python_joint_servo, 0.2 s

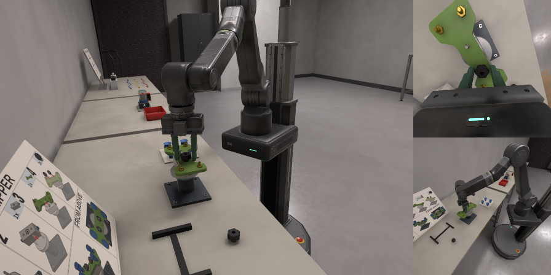R joints -18 44 69 0 67 -16, 628 122 1000, 0 0 -100, -56 83 0, 39. Torso joints 487. Base. Camera 1112 656 1323, -69 -64 -35, -67 74 -5
arm.servo_j([-0.323, 0.772, 1.196, 0.003, 1.176, -0.278])
arm.gripper.move(0.039)
torso.move(0.487)
base.move(0.000, 0.000, 0.000)

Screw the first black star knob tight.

arm.servo_j([-0.324, 0.773, 1.197, 0.001, 1.176, -0.747])
